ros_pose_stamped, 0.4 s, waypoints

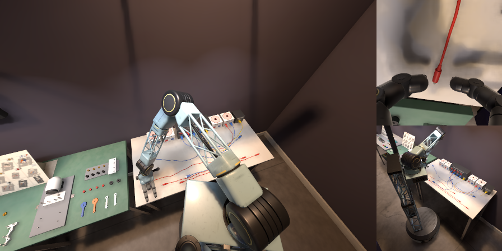R 242 560 926, -14 19 -97, -83 -56 1, 32, tips 0 -29 158, 30 125 156, 0 26 160, -30 125 157. Base. Head 6 53. Camera 14 211 1993, 60 6 -80, 10 -100 0
pose: {position: {x: 0.2425, y: 0.5601, z: 0.9262}, orientation: {x: -0.877, y: 0.466, z: 0.108, w: 0.050}}
gripper: {position: 0.0316}
thumb: {thumb_x: 0.0000, thumb_y: -0.0286, thumb_z: 0.1578}
index: {index_x: 0.0303, index_y: 0.1249, index_z: 0.1565}
middle: {middle_x: 0.0000, middle_y: 0.0263, middle_z: 0.1600}
ring: {ring_x: -0.0303, ring_y: 0.1249, ring_z: 0.1566}
base: {forward: 0.0000, left: 0.0000, turn_left: 0.000}
head: {pan: 0.098, tilt: 0.921}

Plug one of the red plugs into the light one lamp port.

pose: {position: {x: 0.2417, y: 0.5628, z: 0.9130}, orientation: {x: -0.875, y: 0.469, z: 0.109, w: 0.049}}
gripper: {position: 0.0198}
thumb: {thumb_x: 0.0000, thumb_y: -0.0226, thumb_z: 0.1578}
index: {index_x: 0.0303, index_y: 0.1248, index_z: 0.1565}
middle: {middle_x: 0.0000, middle_y: 0.0200, middle_z: 0.1601}
ring: {ring_x: -0.0303, ring_y: 0.1248, ring_z: 0.1567}
base: {forward: -0.0001, left: 0.0000, turn_left: -0.001}
